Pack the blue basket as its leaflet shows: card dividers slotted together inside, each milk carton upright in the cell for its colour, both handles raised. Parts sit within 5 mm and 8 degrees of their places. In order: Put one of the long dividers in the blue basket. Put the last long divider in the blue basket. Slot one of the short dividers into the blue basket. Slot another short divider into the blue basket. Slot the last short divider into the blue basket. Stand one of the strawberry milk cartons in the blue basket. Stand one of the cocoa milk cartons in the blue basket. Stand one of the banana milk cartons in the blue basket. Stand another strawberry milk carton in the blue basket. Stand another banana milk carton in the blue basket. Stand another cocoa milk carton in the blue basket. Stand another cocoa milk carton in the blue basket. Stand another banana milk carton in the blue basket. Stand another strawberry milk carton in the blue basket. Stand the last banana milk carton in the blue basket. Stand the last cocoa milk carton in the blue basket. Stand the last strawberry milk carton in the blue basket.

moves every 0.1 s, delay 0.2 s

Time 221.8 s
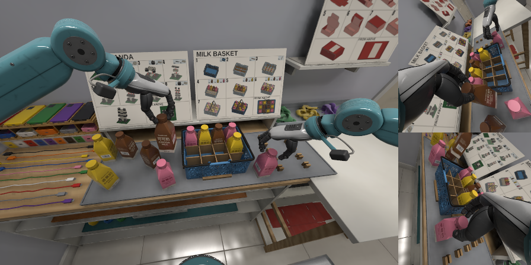C544 R565595322500600500421500561046t515516625i521577625m504577625e634541256 L473563331501600500422501438022t515473624i523435626m504437625e397539278

L524500504500498500500
L525500504500498500500
L525499504501498500500
L525499504501498500500e519493509
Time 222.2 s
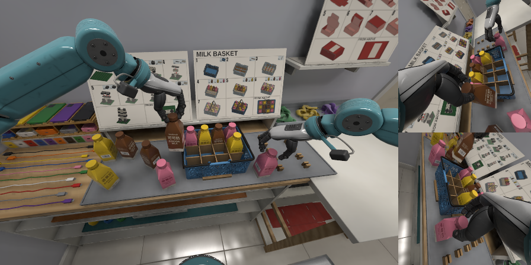C544 R565595322500600500421500561046t515516625i521577625m504577625e634541256 L482563332501600500423500436022t515473624i523435626m504437625e404538282

L526499503500498500500t504472489e520492509
L526498503500498500500
L525498504500498500500
L525498504501498500500
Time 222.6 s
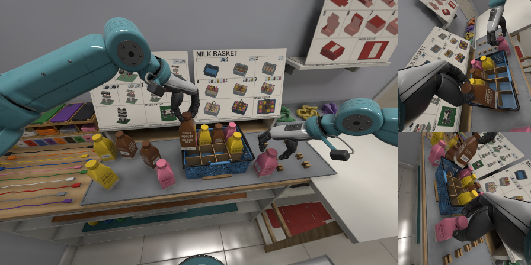C544 R565594321500600500421500561046t515516625i521577625m504577625e634541256 L493563334500600500425500434022t515473624i523435626m504437625e412535286

L525499504501498499500
L524499504500498499500
L524499505500498500500
L524499505500498500500
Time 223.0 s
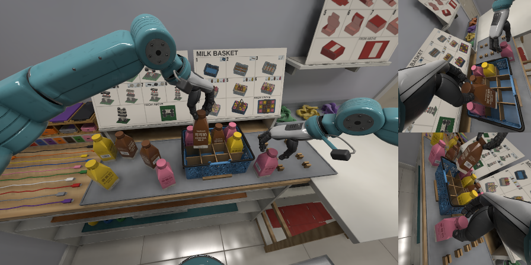C544 R565594321500600500421500561046t515516625i521577625m504577625e634541256 L503563335501600500427501431022t515473624i523435626m504437625e422534289

R500500500 L524499504500498500500t505472490i497521492
L524499503501498500500e523494502
L524499502501498500500e522489500
L521500502e518489499
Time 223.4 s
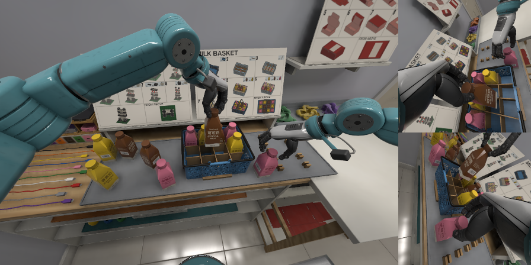C544 R565594321500600500421500561046t515516625i521577625m504577625e634541256 L514562337500600500429500429022t515473624i523435626m504437625e432532291

L515502502500499499500e513493500
L507505502e505496500
L502506501e500497500
L500503499e499498500
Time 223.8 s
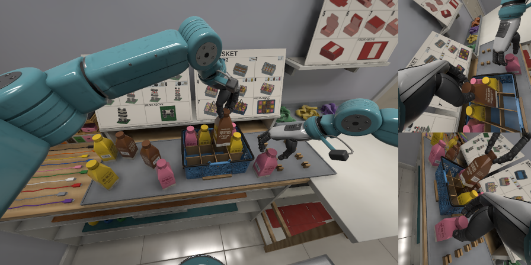C544 R564595322500600500421500561046t515516625i521577625m504577625e633541256 L522564339500600500431500428022t517473624i522435626m504437625e440529292

hold
hold
hold
L500501501
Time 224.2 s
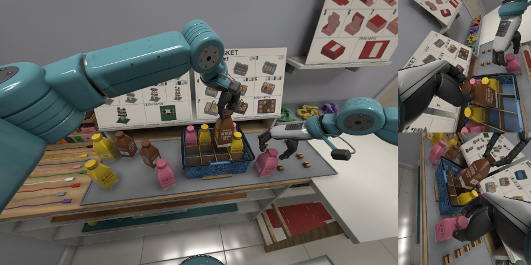C544 R565594321500600500421500561046t515516625i521577625m504577625e634541256 L523565338501600500431501428022t517473624i522435626m504437625e440528291

L500503501501500501500e500495499
L501504501502500501500e500492498
L501503501503501501500t502472490m500508497e500493498
L501505502503501501500e500498499
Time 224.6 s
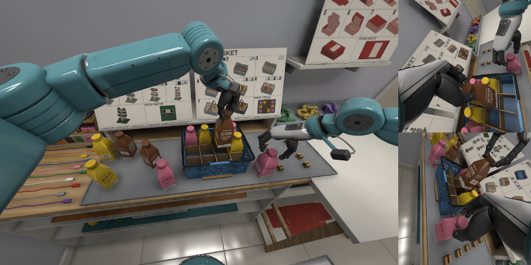C544 R565594321500600500421500561046t515516625i521577625m504577625e634541256 L523566339500600501431501428022t517473624i522435626m504437625e440527291

L501508502503501501500
L501509502
L500508501
L499509500
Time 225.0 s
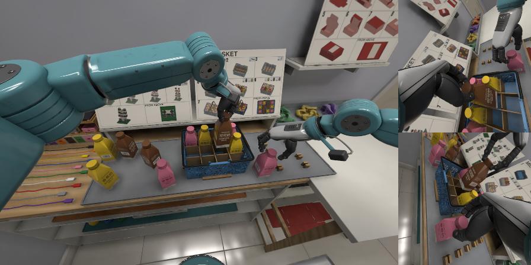C544 R564595322500600500421500561046t515516625i521577625m504577625e634541256 L523569340499600505430503428022t516473624i521435626m504437625e440527291

L499509500
L500509500
L500508500
L500507500
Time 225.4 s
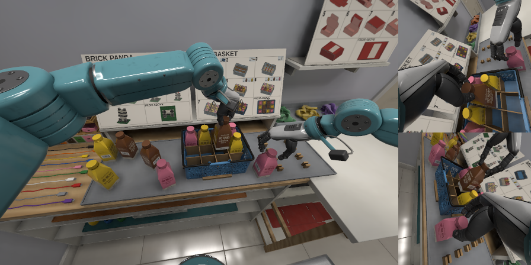C544 R564595322500600500421500561046t515516625i521577625m504577625e634541256 L523573340499600506430503429022t516473624i521435626m504437625e440529292

L500506500
L500505500
L500504499
L500502499
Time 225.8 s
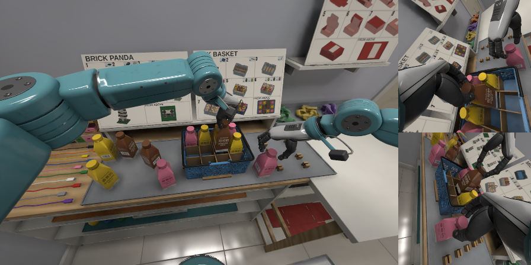C544 R564595322500600500421500561046t515516625i521577625m504577625e634541256 L523577341499600505430503429022t516473624i521435626m504437625e439531292

hold
hold
L500500500
L501502501500501500500
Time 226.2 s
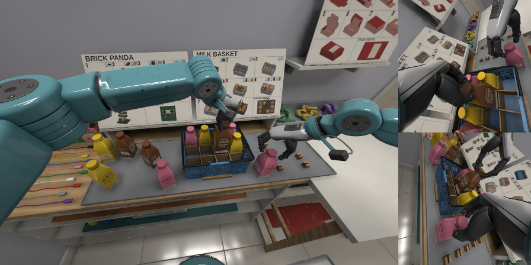C544 R564595322500600500421500561046t515516625i521577625m504577625e634541256 L523578340499600506430503429022t516473624i521435626m504437625e439532292

L501503501
L501504500
L500504499t501472490m501508497
L500504499
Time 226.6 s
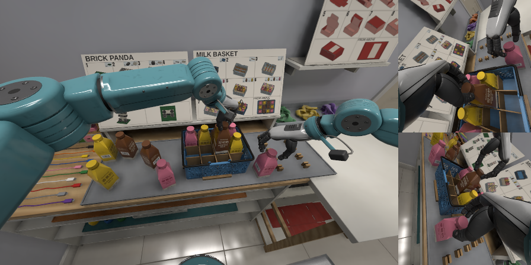C544 R564595322500600500421500561046t515516625i521577625m504577625e634541256 L523579341499600505429503429022t516473624i521435626m504437625e440533292

L500504500
L501503501
L501501500
L500500500
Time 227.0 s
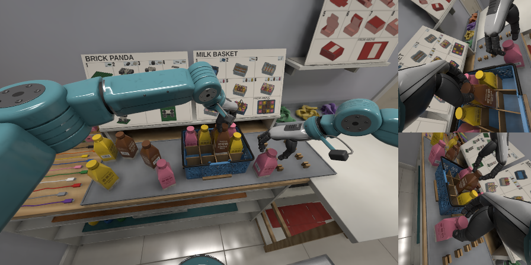C544 R564595322500600500421500561046t515516625i521577625m504577625e634541256 L523581341499600505429503429022t514473624i521435626m504437625e439534292

hold
hold
L500501500
L499504500
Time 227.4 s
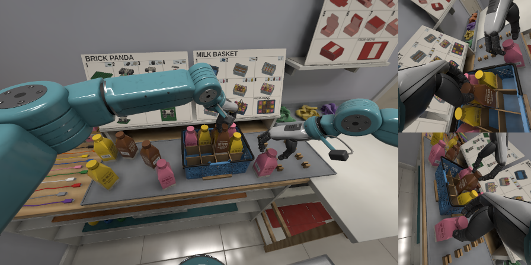C544 R564595322500600500421500561046t515516625i521577625m504577625e634541256 L524582341499600506429503429022t514473624i521435626m504437625e440534292

L499507500
L499510500
L500512500
L501512499
